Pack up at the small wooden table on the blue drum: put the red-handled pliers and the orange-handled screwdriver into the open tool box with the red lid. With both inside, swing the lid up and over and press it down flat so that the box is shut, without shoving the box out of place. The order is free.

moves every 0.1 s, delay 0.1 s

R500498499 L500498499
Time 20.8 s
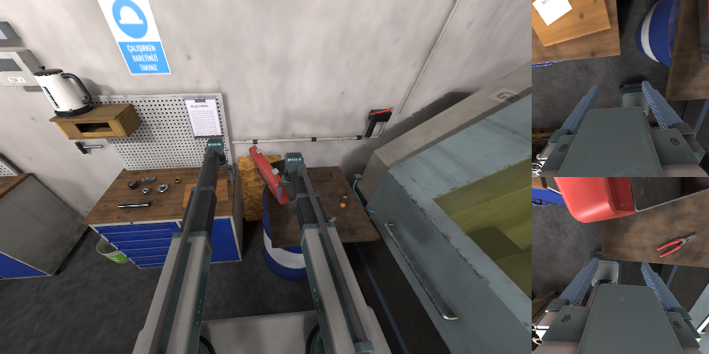C543 R533679401501600500600499507080e534616376 L445679429500600500600500507080e446616404

R507498498502504498500 L501498489505500500500
R518498496506510494500 L502497474513500501500
R524496493509513491500 L503493463518500502500
R526494493510514491500 L503490461519500502500
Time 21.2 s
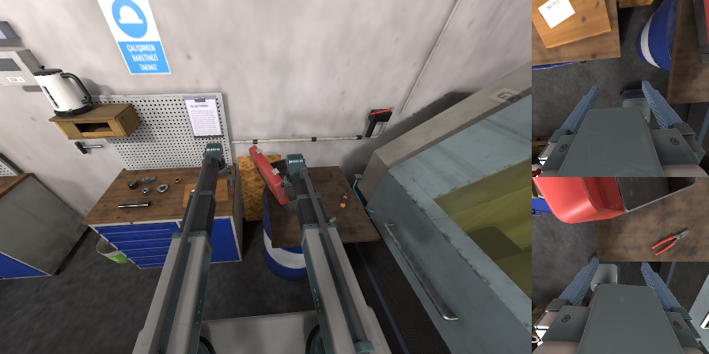C543 R539679400509599507600492495080e535616370 L445678420499599516600500507080e448616385

R526494495510514491500 L503489462518500501500
R526493496510514492500 L503487464518500501500
R526491496511514492500 L503484463519500501500
R526490495511513492500 L503481462519500501500
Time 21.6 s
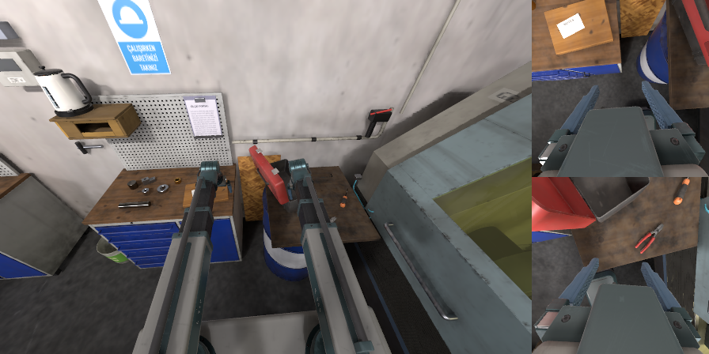C543 R551676398523595519594482472080e537616361 L447673405497591542600500507080e450616353

R526488494512513493500 L503478461518500502500
R526487494513513493500 L503477462518500502500
R526486494513513494500 L502481472513500501500
R526485495513513494500 L500490487506500500500
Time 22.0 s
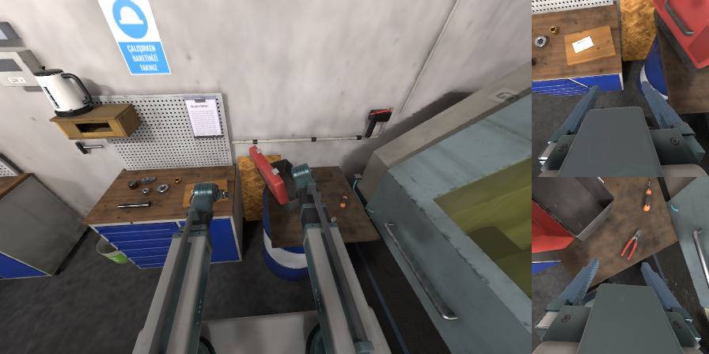C543 R561672397536589529586480453080e538616355 L448666391495578562600500507080e452616330

R525484496514512494500
R525483495514511495500
R526482494515511495500
R526480494515511496500
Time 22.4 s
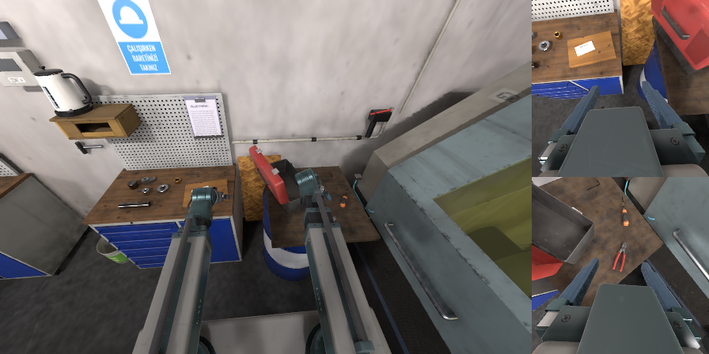C543 R573665395550577540573487432080e542616344 L447664389495577564600500507080e452616324

R525480494515511496500
R525478494516510496500
R518483495512507497500
R508491497
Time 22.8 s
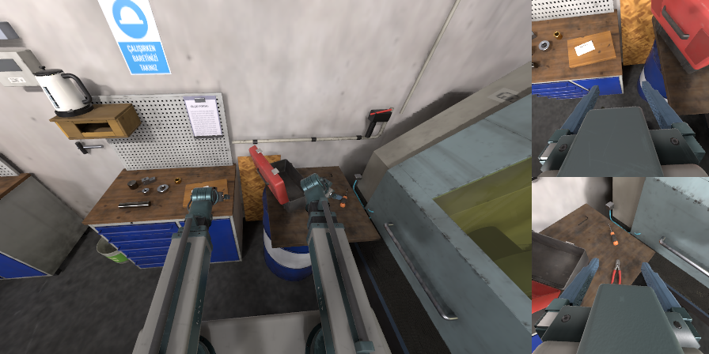C543 R583657393560565547562500422080e545616338 L447664389495577564600500507080e452616324

hold
hold
R499498499500500500500
R500500498 L500500499
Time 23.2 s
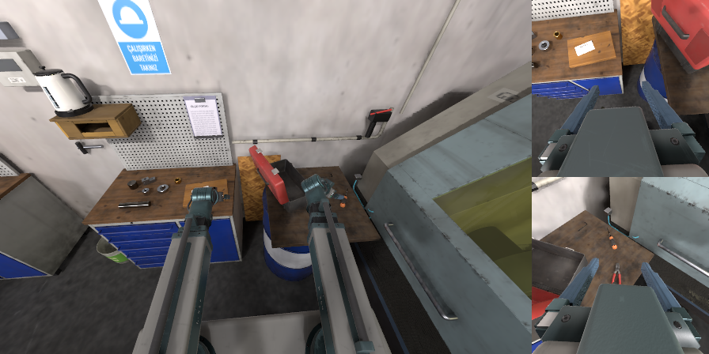C543 R584657393561564547562500421080e545616338 L447664389495577564600500507080e452616324

R500503498e500504500 L500503499e501504500
R500507499e499509500 L500507499e501509499
R500511499e499513500 L500511499e501513499
R500514499e500516500 L500514499e500516499
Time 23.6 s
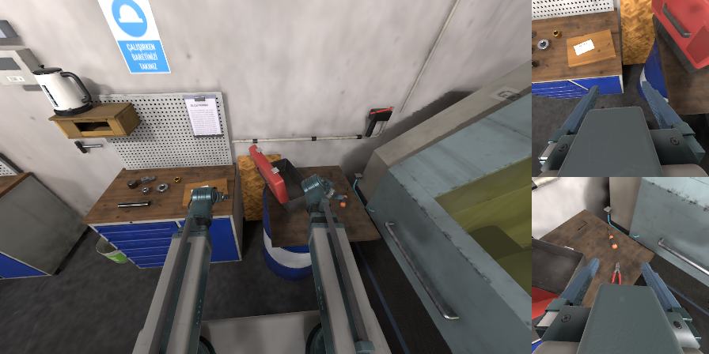C543 R584657393561564547562500421080e545616338 L447665389495577564600500507080e452616324

R500518499e500519500 L500518499e500519500
R500521499e500521501 L500521499e500521501
R500524499e501522501 L500524499e500522502
R500526499e501522502 L500526499e500522503
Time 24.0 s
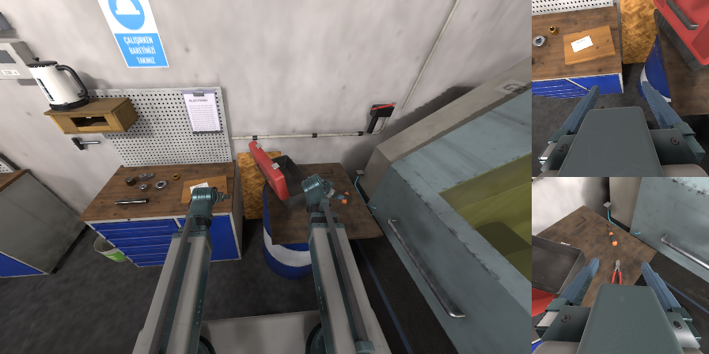C543 R584657393560564547562500421080e545615338 L447665389495577564600500507080e452615324

R500527499e501522502 L500527499e500522503
R500524499e500521501 L500524499e500521501
R500523499e500521500 L500524498e500521500
R499523499e500522500 L500524498e500522500
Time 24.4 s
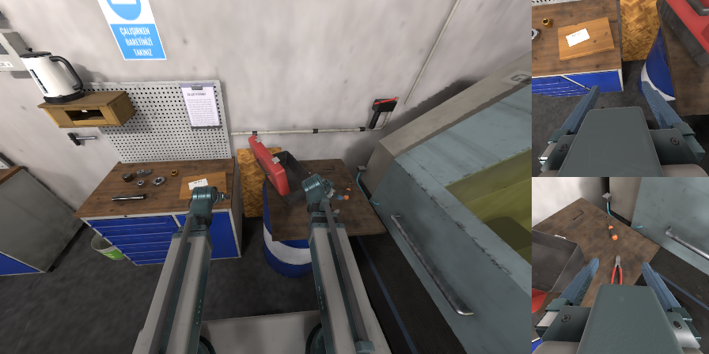C543 R584657393560565547562500421080e545615338 L447665389495578563600500507080e452615325

R499523499e500522500 L500523499e500522500
R500523499e500522500 L500523499e500522500
R500523498e500522500 L500524499e500522500
R500523498e500522500 L500524499e500522501
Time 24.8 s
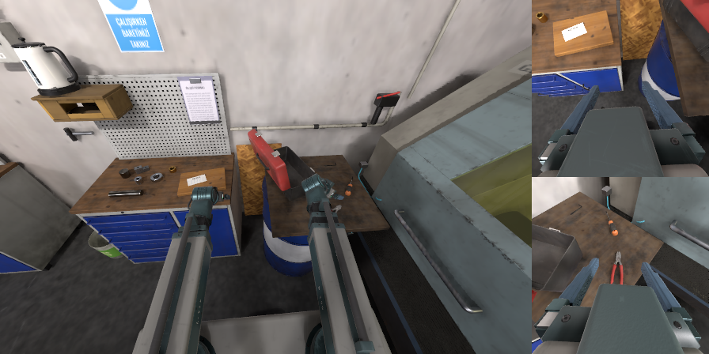C543 R584657393560565547562500421080e545616338 L447665389495578563600500507080e452616325

R500524499e500522501 L500524499e500522501
R500524500e500522501 L500524499e500522501
R500524499e500522501 L500524499e500522501
R500523499e500522500 L500524499e500522501
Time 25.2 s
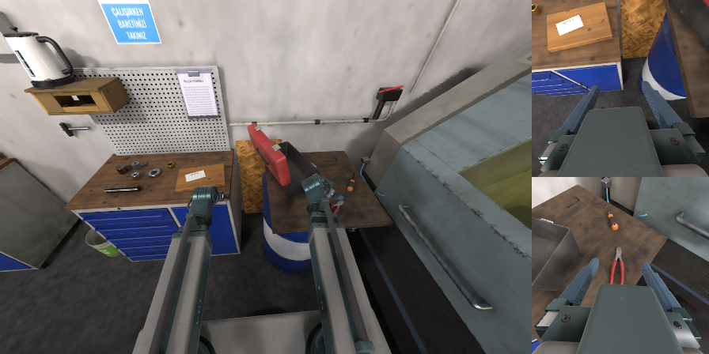C543 R583657393560565547562500421080e545616338 L447665389495578563600500507080e452616325

R500523499e500522500 L500524499e500522501
R500523499e500522500 L500524499e500522500
R500523499e500522500 L500523499e500522500
R500524499e500522500 L500525499e500522501
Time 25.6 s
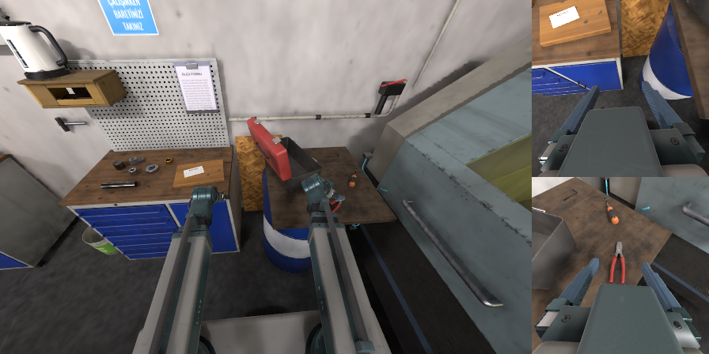C543 R584657393560565547562500421080e545615338 L448665389495578563600500507080e452615325

R500523499e500522500 L500524499e500522500
R500523499e500522500 L500524499e500522500
R500523499e500522500 L500523499e500522500
R500524499e500522500 L500524499e500522500
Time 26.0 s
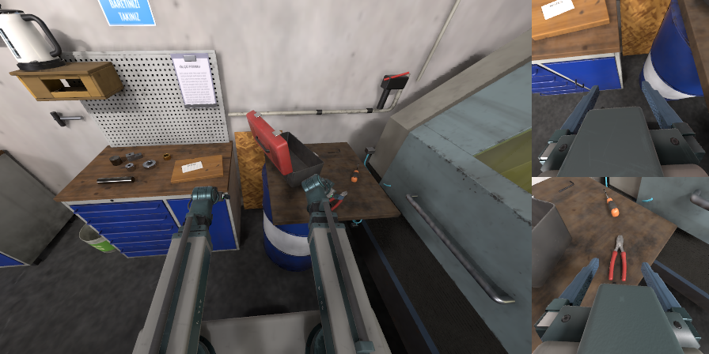C543 R584657393560565547562500421080e545616338 L448665389495578563600500507080e452616325

R500524499e500522500 L500524499e500522500
R500523499e500522500 L500524499e500522500
R500523499e500521500 L500523499e500521500
R500521499e499522499 L500521499e500522499
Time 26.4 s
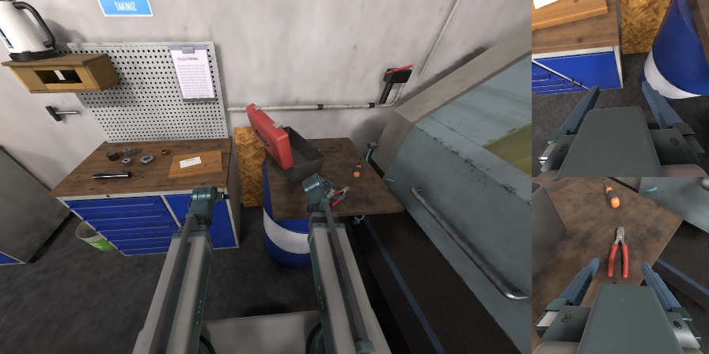C543 R584657393560565547562500421080e545616338 L448665389495578563600500507080e452616325

R500518499e498522498 L500518499e501522497
R499514499e498518498 L500514499e500518498
R500509499e499511499 L500509499e500511499
R500504499e500505500 L500504499e500505500
